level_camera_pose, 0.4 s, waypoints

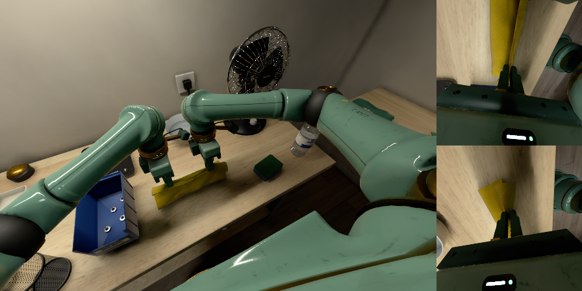R -30 460 302, 7 99 -15, 42 -16 -89, 7. L -148 454 241, 7 99 -15, 42 -16 -89, 4. Base. Head -25 50. Camera 555, 0 77 64, 100 0 0
R492615326507599485542484411007 L463614310507599485542484411004 B500500500 E500500

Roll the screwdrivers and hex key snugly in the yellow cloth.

R489618333510597479541477412006 L459616318510597479542477412000
